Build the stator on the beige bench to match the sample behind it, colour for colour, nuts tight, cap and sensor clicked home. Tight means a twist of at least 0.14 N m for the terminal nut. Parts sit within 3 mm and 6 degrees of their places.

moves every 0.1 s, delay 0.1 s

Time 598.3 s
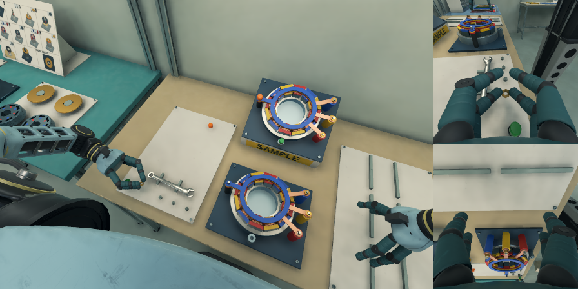C556 R598635276477597511462501408112t519434632i519566631m481566631r481434631e627552201 L445642314582536454451500413008t519513630i519489630m481487630r481513631e391563292

L520480494
L525481492
L531481491
L537482489
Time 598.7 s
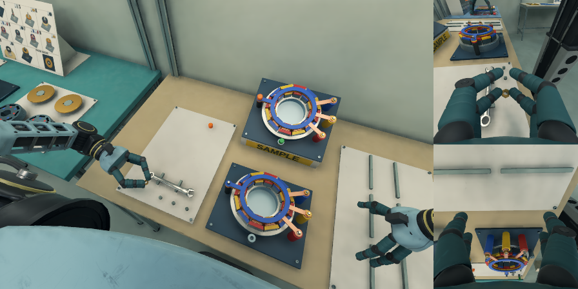C556 R598635276477597511462501408112t519434632i519566631m481566631r481434631e627552201 L453636312582536454451500413008t519513630i519489630m481487630r481513631e389558291

L543483487
L545485487
L545486487
L542489489
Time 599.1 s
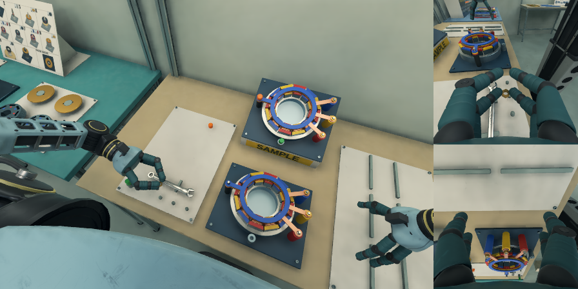C556 R598635276477597511462501408112t519434632i519566631m481566631r481434631e626552202 L464632309582535454451500413008t519513630i519489630m481487630r481513631e389557291

L537492491
L528494493
L520496494
L511497496
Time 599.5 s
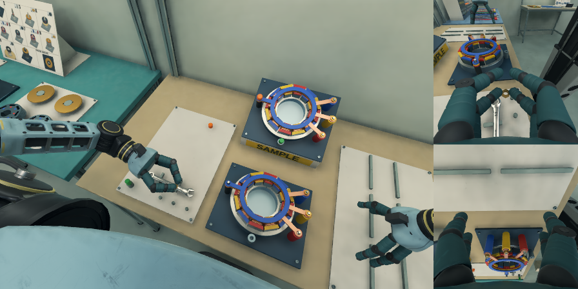C556 R598635276477597511462501408112t519434632i519566631m481566631r481434631e626552201 L476629306582535454451500413008t519513630i519489630m481487630r481513631e390559292

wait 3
L500500499
hold
hold
L503499498
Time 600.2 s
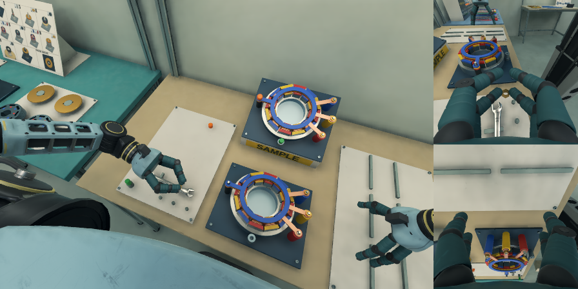C556 R598635276476597511462501408112t519434632i519566631m481566631r481434631e626552201 L478629306582535454451500413008t519513630i519489630m481487630r481513631e390559292

L506498497
L512495494
L517493492
L524491490
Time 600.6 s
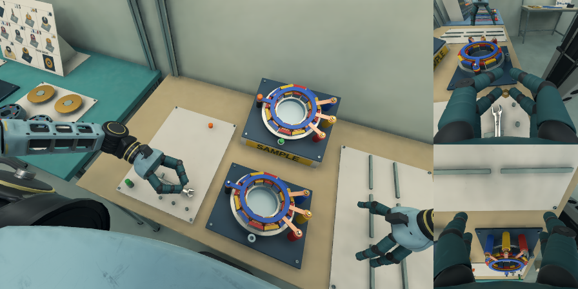C556 R598635276477597511462501408112t519434632i519566631m481566631r481434631e626552201 L480628305582535454451500413008t519513630i519489630m481487630r481513631e390559292

L529491488
L533490487
L534491486
L536492486
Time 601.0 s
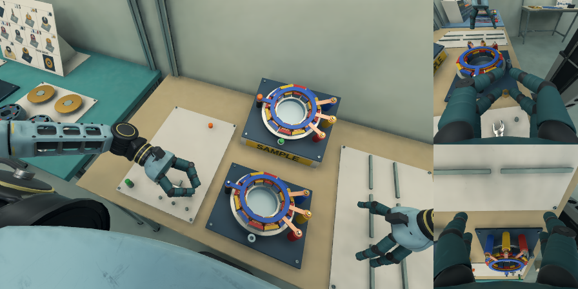C556 R598635276477597511462501408112t519434632i519566631m481566631r481434631e626552201 L490625301582535454451500413008t519513630i519489630m481487630r481513631e391563293

L536495486
L538498485
L539499484
L542500483
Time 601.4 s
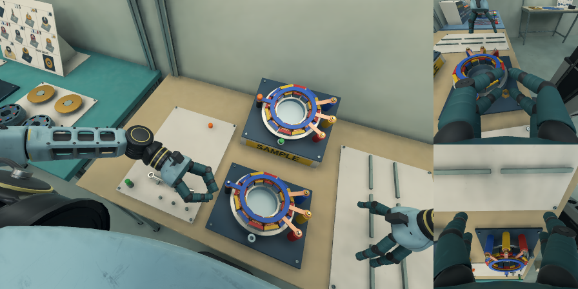C556 R598635276477597511462501408112t519434632i519566631m481566631r481434631e626552201 L502624296581535454451500413008t519513630i519489630m481487630r481513631e394570295

L544499482
L547499480e524527514
L548499480e528527516
L550500480e532527518
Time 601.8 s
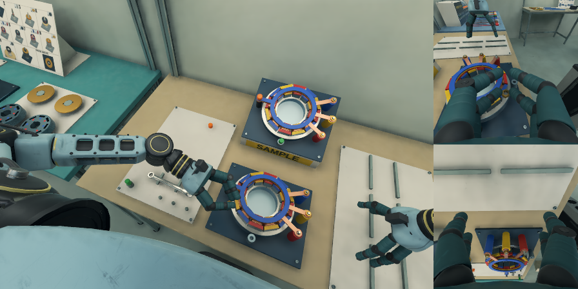C556 R598635276477597511462501408112t519434632i519566631m481566631r481434631e626552202 L516624291582535454451500413008t519513630i519489630m481487630r481513631e401578299

L550501481e536526518
L550502482500501500500
L549502483r500498499
L547502483
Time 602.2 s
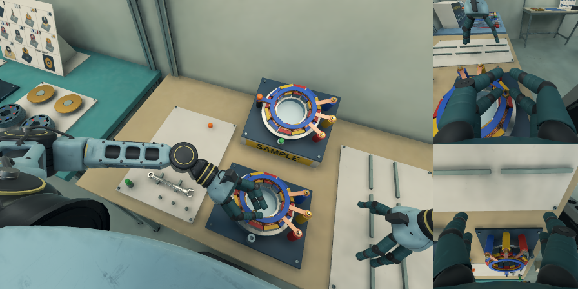C556 R598635276477597511462501408112t519434632i519566631m481566631r481434631e626552201 L530625286581535453450500413008t519513630i519489630m481487630r481513631e409585303

L544503485
L539503486501500500500
L534503487
L529503489
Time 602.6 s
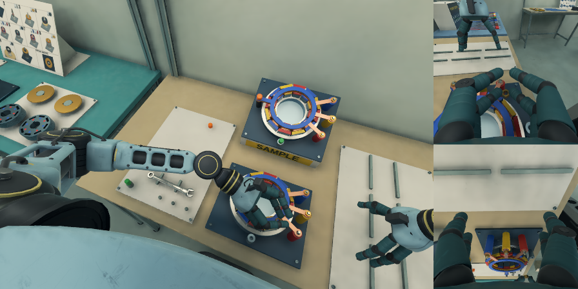C556 R598635276476597511462501408112t519434632i519566631m481566631r481434631e626552201 L545626281581535453450500414008t519513630i519489630m481487630r481513630e425592308

L524504491e526505507
L520505493
L517507494
L516507494
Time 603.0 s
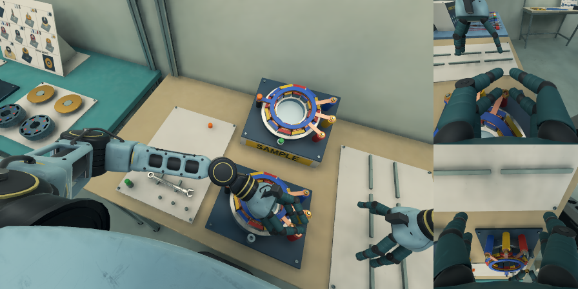C556 R598635276476597511462501408112t519434632i519566631m481566631r481434631e626552201 L553627279581535453450500414008t519513630i519489630m481487630r481513630e432594309

L514509495
L512509496
L509510497
L506508498
